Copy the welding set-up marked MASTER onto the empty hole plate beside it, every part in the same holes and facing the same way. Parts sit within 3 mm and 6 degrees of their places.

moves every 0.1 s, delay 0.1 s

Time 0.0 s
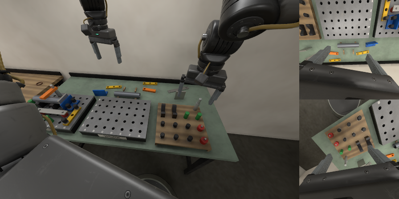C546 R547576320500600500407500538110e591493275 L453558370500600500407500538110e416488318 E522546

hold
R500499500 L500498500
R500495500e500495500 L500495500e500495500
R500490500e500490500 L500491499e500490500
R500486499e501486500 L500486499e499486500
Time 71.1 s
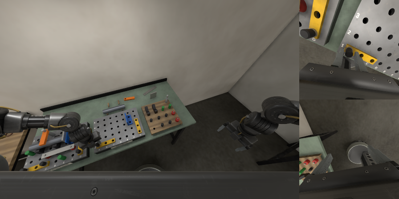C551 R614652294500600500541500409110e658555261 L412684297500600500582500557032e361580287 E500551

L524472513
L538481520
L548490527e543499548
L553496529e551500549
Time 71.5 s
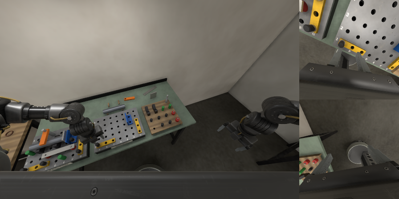C551 R615652294500600500541500409110e658555262 L422672302500600501582500557044e367575297 E500551

L554498529
L554499528
L554500528
L554500528
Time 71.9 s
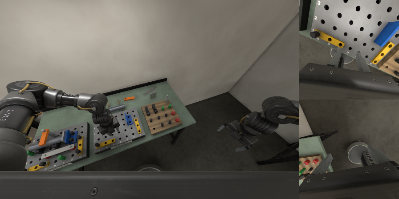C551 R614652294500600500541500409110e657555261 L444671314500600500582500557044e389576315 E500551

L554500529
L554500530
L553500529
L553499528e554497511
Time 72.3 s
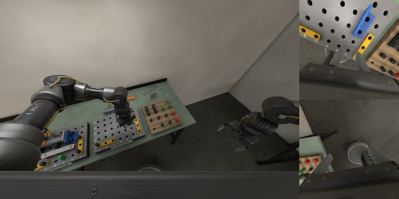C551 R614652294500600500541500409110e658555261 L468671327499600500582501557044e413578324 E500551

L553500528e556496508
L549502526
L543504523
L535508519
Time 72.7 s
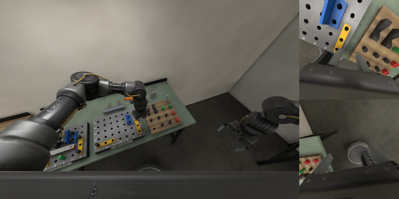C551 R614652294500600500541500409110e658555261 L490671339499600499582501557044e437577328 E500551

L528514516
L520520512
L513525508
L507524504
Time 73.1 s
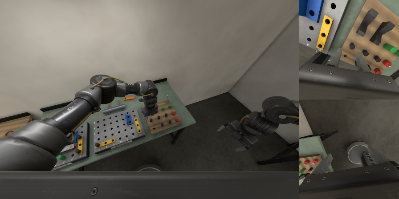C551 R614652294500600500541500409110e657555261 L503677345500600499582501557044e454580325 E500551

L503519501
L500511501
hold
L499501500
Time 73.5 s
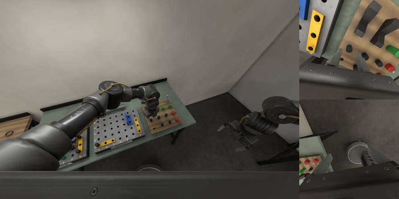C551 R614652294500600500541500409110e657555261 L505685346500600500582501557044e459585322 E500551

hold
hold
hold
L500504500
L499510500
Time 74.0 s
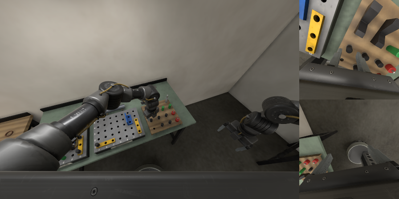C551 R614652294500600500541500409110e657555261 L505685347500600500582500557044e459586322 E500551

L499516499
L499520499
L500517499500500499500
L500511500
